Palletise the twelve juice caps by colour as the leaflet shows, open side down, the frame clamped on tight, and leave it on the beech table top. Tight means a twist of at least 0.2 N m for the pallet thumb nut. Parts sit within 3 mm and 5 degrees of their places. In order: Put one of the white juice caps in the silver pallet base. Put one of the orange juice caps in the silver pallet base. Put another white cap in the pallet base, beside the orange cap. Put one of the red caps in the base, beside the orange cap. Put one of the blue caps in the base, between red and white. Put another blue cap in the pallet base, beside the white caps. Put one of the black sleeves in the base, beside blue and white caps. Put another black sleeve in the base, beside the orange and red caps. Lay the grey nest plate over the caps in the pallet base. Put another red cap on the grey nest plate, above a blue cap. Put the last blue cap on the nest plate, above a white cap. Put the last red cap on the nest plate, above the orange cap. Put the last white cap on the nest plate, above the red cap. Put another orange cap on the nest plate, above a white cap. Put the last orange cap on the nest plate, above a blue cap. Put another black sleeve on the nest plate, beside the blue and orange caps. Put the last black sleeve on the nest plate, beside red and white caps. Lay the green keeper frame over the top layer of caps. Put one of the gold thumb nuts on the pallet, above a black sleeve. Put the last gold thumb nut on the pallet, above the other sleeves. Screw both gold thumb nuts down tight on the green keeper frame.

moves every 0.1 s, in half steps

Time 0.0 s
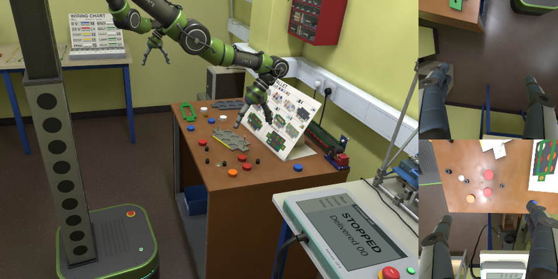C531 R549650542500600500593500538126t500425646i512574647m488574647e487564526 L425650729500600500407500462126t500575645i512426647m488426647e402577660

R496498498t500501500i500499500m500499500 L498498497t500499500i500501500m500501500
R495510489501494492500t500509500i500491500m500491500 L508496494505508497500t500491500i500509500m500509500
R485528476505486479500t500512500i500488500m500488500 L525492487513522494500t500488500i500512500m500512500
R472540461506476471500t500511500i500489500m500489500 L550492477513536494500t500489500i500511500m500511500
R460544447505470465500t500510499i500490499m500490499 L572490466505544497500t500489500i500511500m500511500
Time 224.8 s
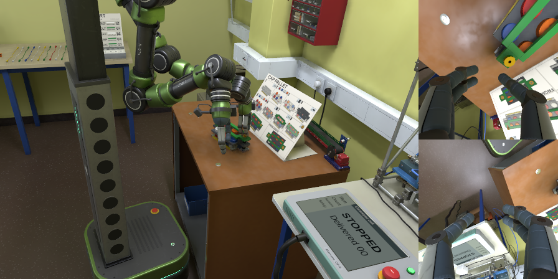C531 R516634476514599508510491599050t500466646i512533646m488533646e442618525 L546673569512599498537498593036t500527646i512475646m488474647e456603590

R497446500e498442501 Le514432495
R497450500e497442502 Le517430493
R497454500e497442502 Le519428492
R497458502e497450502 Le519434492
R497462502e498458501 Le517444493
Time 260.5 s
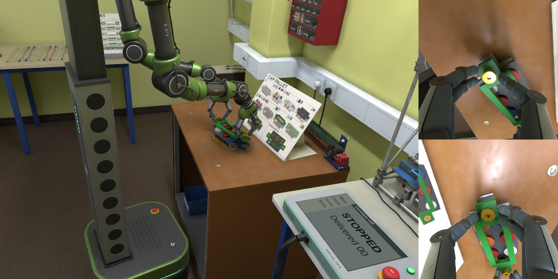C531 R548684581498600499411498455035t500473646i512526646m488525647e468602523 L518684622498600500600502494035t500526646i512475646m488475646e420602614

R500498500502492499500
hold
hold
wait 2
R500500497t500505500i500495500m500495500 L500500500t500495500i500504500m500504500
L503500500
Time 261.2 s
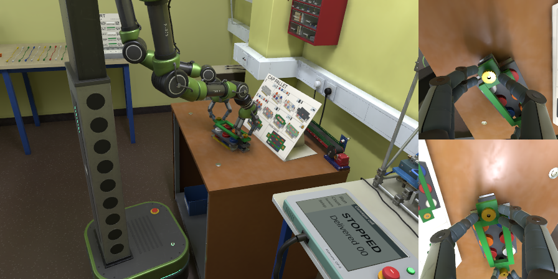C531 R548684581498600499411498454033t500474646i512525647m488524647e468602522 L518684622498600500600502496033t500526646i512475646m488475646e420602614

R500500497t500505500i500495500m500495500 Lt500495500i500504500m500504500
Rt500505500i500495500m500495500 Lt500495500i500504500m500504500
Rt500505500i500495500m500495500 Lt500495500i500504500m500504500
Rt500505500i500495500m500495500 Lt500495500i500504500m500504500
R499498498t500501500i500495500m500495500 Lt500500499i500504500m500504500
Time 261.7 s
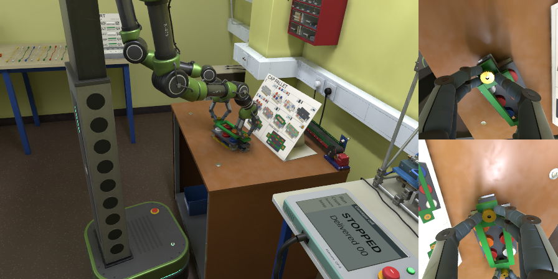C531 R548685581498600499411498454019t500482646i512518647m488517647e468602522 L519684622498600500600502496020t500519646i512482646m488482646e420601614

R499498498500504500500i500500499m500498500 L497500500500504500500t500501499i500504500m500504500
R499500498500532500500t500509497i500494498m500494498 L494500499500532500500i500504500m500499500
R499500498500564500500t500517493i500488496m500489496 L497500500500564500500t500499500i500499500m500500499
R499500498500594500500t500517492i500488496m500489495 L499500498500592500500t500490497i500504498m500505498
R499500498500618500500t500516493i500490496 L499500498500618500500t500482494i500511496m500512496
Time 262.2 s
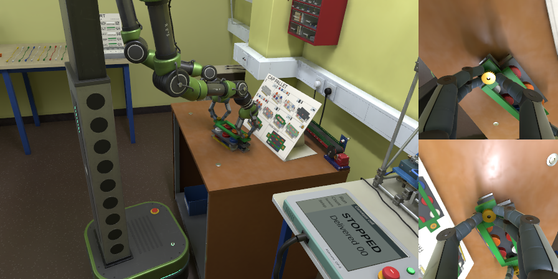C531 R548685580497600500403497477015t500483645i512516646m488515646e469601524 L518685622497600501596503472019t500520645i512485646m488484646e422601615

R499498498499638498500t500518492i500487495m500488495 L498498497499638498500t500478490i500515494m500516494
R499498498499652498500t500520491i500486494m500486494 L498498497497654500500t500480491i500513495
R497498500498662497500t500521491i500485494 L496496498496662498500t500480491
R499498498496666498500t500520491 L497496500496666501500
R497498500496666498500 L497496500496666501500
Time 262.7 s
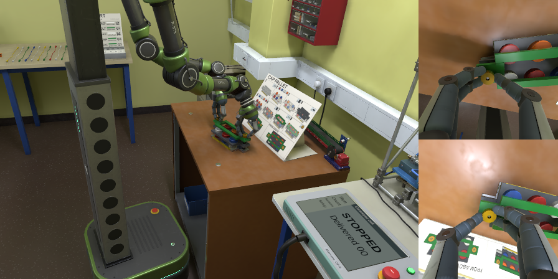C531 R548685580498600503427497568015t500484645i512516646m488514646e478599534 L518685622499600504530504405014t500517644i512487645m488485645e434598619

R497498500497666500500 L497496500497668502500
R497498500498666501500 L497496500497668502500
R497498500497668502500 L496496501498668504500
R498498501498668504500 L497496502500666503500
R498498501498668504500 L497496502501666504500
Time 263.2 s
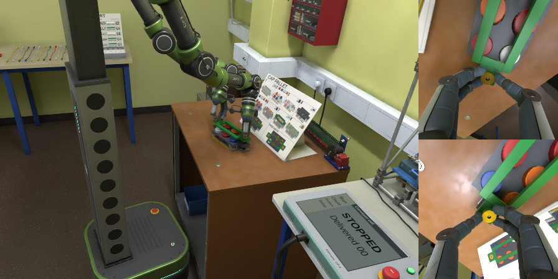C531 R548685580502600503527497596015t500484645i512516646m488514646e493591544 L518685621503600502428503431014t500517644i512487645m488485645e453591620

R498498501500668503500 L498496504501666504500
R498498501500668503500 L498496504502668503500
R498498501501668502500 L498498504502668503500
R498498501501668502500 L500498503504668502500
R498498501502668503500 L498498501504668502500
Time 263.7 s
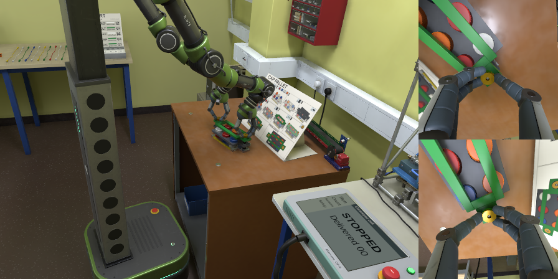C531 R548685580504600499598497519014t500484645i512516646m488514645e498590541 L518685622503600498406503533014t500517644i512487645m488485646e456589615

R498498501504668502500 L498498501504668502500
R500498500504668502500 L498498501503668500500
R500498500503668500500 L498498501503668500500
R500498500503668500500 L499498498503668500500
R500498500504670499500 L499498498503668500500
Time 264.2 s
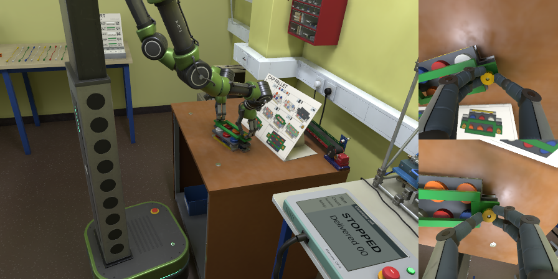C531 R548685580501600496561496421014t500484645i512516646m488514645e487597530 L518685622500600497487503599014t500517644i512488645m488484646e441596611

R500498500503668498500 L499498498503666498500
R499498498505660497500 L499498498502658496500t500481492m500516494
R499498498505650497500 L497498500502648496500
R497498500505624497500 L499496498502622496500
R498496501505582497500 L498496501502582496500
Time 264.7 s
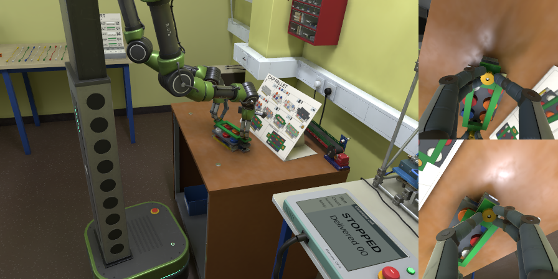C531 R548685580498600497463496407014t500484645i512516646m488514645e472601523 L518685622497600499578503562014t500517644i512488645m488484646e425601613

hold
L498498501
Li500510496m500518493
hold
hold
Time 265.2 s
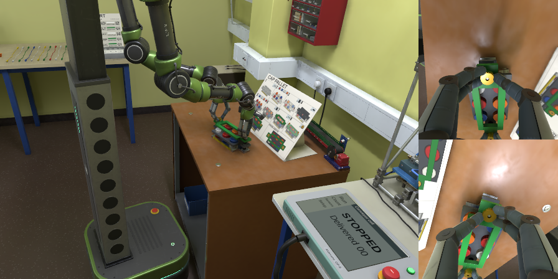C531 R548685580499600498447498415014t500484645i512516646m488514645e470601522 L518685622498600500589502546014t500517644i512488645m488484646e422601613

Rt500511496i500491497m500493498 L497496500t500490496i500506498m500510496
R498496501500494500500t500501500i500499500m500499500 L497496500499492498500t500499500i500501500m500501500
R497496500500462500500t500499500i500501500m500501500 L497496500497460500500t500501500i500499500m500499500
R497496500500424500500t500497500i500502500m500502500 L497496500497424500500t500502500i500497500m500498500
R497498500500388500500t500497499i500503499m500503499 L498498501500388500500t500503500i500496500m500497500
R497498502502364499500t500493500i500507500m500509500 L500498500502364499500t500506500i500490500m500493500
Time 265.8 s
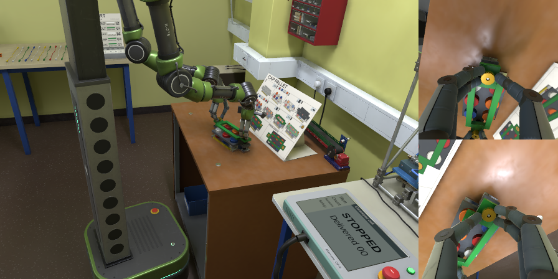C531 R548685580499600497474497403021t500480645i512519646m488516646e473601523 L518685622498600498571503571020t500521645i512485646m488481646e425601613

R498498501503350500500t500493500m500509500 L501498502502348499500t500508500i500491501
R500498503503342500500m500507501 L500496500503340500500t500504500i500492501
R498498501502338503500 L498496501503338500500
R497496502502336503500 L496496501504336502500
R496496501500336503500 L496498501502336503500
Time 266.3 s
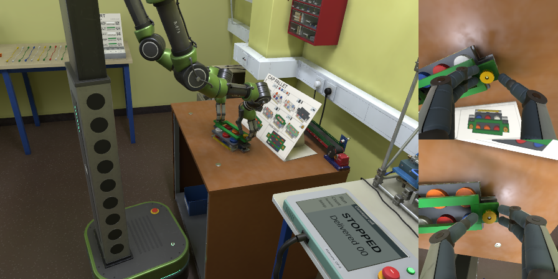C531 R548685580503600498569497428035t500474645i512525647m488525646e488597531 L518685622501600497476503597034t500526645i512475647m488475647e442596611

R494496499500336503500t500500501 L496498501502336503500i500499500
R494496499498336504500 L496496501500336503500
R494496499497336502500 L496496501500338503500
R495496496497338502500 L496496501500336503500
R495496496497338502500 L494496499497336502500
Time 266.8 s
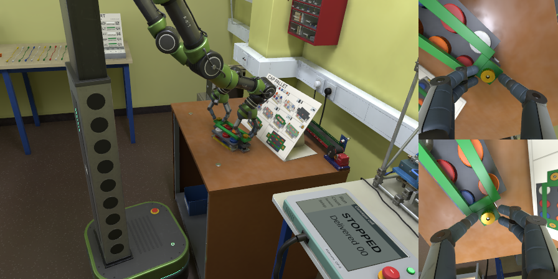C531 R548685580503600502596497528035t500474646i512525647m488525647e498590541 L519685622503600501403503524034t500526645i512475647m488475647e457588615

R495496496497352502500 L493494497497350502500
R496494498497376502500 L494494499497376502500
R496496498496412501500 L496496498497412502500
R496496498497448500500
L496498498498476501500
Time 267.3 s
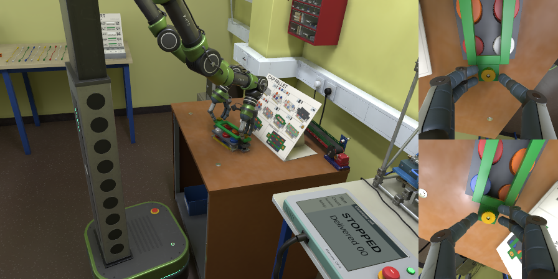C531 R548685580500600502549498587035t500473646i512525647m488525647e496590545 L518685622501600501414502449034t500526645i512475647m488475647e456588620

hold
hold
hold
hold
R499500498t500506500i500495500m500495500 L499498498t500496500i500505500m500505500
R500500497 L499500496
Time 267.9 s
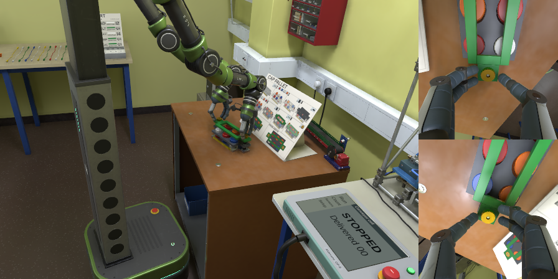C531 R548685580501600501546498589033t500475646i512525647m488524647e495590545 L518685622501600501416501446033t500525645i512475647m488476647e456589620

Rt500506500i500495500m500495500 Li500505500m500505500
Rt500506500i500495500m500495500 Lt500496501i500505500m500505500
Rt500506499i500495500m500495500 L499498498i500505500m500505500
R500498500t500501499i500495500m500495500 Lt500496500i500505500m500505500
R500498500i500495500m500495500 Lt500494500i500505500m500505500
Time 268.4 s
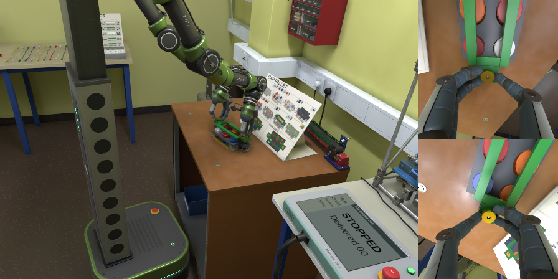C531 R548685579501600501546498589019t500481646i512517647m488517647e496590545 L518685621501600501416501446020t500520646i512482647m488483647e456588620

R500498500500508500500i500495500m500500499 L497498500500508500500t500499500i500501500m500505500
R500498500500544500500i500499500m500499500 L498498501499544498500t500492497i500506498m500505498
R497498500500588500500t500510497i500495498m500494498 L498500501500588497500t500485493i500512495m500511495
R497498500500624500500t500517494i500491496m500488496 L497500500500624500500t500481491i500515494m500513494
R496498501500642500500t500515495m500491497 L500498500500642500500t500486494i500512495m500509496
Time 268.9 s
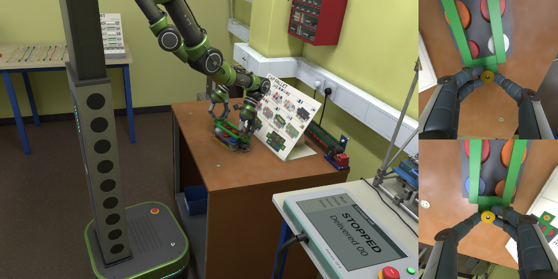C531 R548685580502600501573498568016t500481645i512514646m488514646e499588545 L518685621502600500403502478015t500517645i512484646m488486646e458588618

R498496501500648500500t500516494i500491496m500490496 L500498500501648502500t500484494i500513495m500510496
R498496501501652502500t500517493i500489496m500488496 L498498501501650502500t500482492i500515494m500512495
R498498501503652500500t500519492i500488495m500487495 L497498500503652500500t500480491i500516493m500513494
R497496502503652500500t500521491i500486494m500485494 L497498500503652500500
R497496502503652500500 L497496500503654500500m500513495
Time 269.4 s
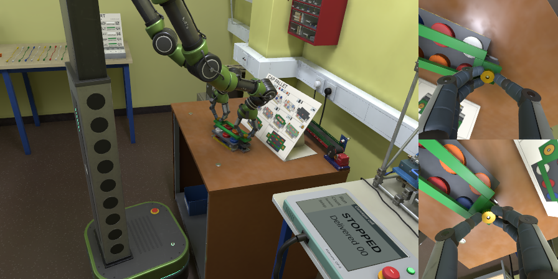C531 R548685580503600499597497476015t500482645i512513646m488514646e496592537 L518685622502600498428503569014t500517644i512484646m488487646e452591612

R497496502503652500500m500484493 L497496500503654500500
R497496502503652500500t500520491 L497496500503654500500
R497496500503652500500 L496496501502652499500
R497496500503652500500 L496496501502652499500
R497496500503652500500t500518493i500488495m500485494 L496496501502652499500
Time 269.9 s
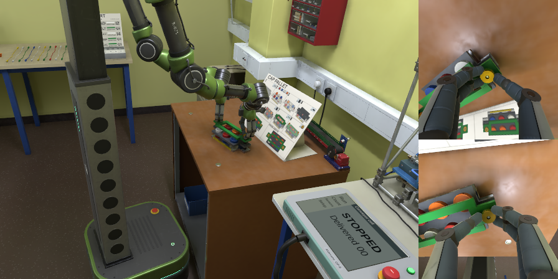C531 R548685580501600497531497405015t500482645i512513646m488514646e481599527 L519685621499600497520503598014t500517644i512484646m488486646e435598611

R497496500502646499500t500520491i500486494m500484493 L496496501500648497500
R497496500502638499500 L498496501500640497500
R498496501502606496500 L500496503501608494500
R500496503502566496500
R501496502502532496500t500517493i500488495m500485494 L501496504501532494500
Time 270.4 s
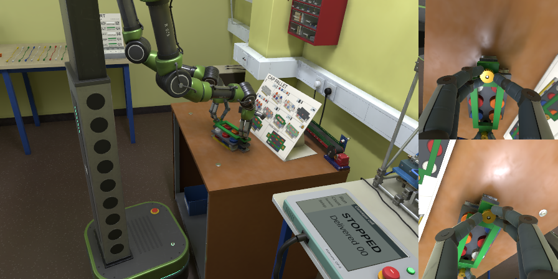C531 R548685580498600498451497413015t500482645i512513646m488515646e471601522 L519685621497600499586503551014t500517644i512484646m488486646e423601613

Rt500519492i500487495m500483493
hold
hold
hold
R499496498t500517493i500488495m500485494 Lt500483493i500516494m500512495
R499496498499494498500t500508497i500494498m500493497 L497494500500492500500t500492497i500507498m500505498
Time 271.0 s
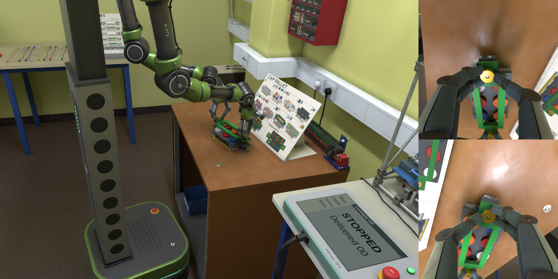C531 R548685580499600499447498416015t500482645i512513646m488515646e470601522 L519685622498600500589502547014t500517644i512484646m488487646e422601613

R496496498499462498500t500499500i500501500m500501500 L496496501500460500500t500501500i500499500m500499500
R494496499500424500500t500498500i500502500m500502500 L494496502500424500500t500502500i500498500m500498500
R493498497498386501500t500498500i500503500m500503500 L494496502499388498500t500502500i500497500m500497500
R494498499500362500500t500498500i500504500m500504500 L493498500500364500500t500503500i500496500m500496500
R494498499501348502500t500494500i500509500m500509500 L496498501502348499500t500506500i500493500m500491500
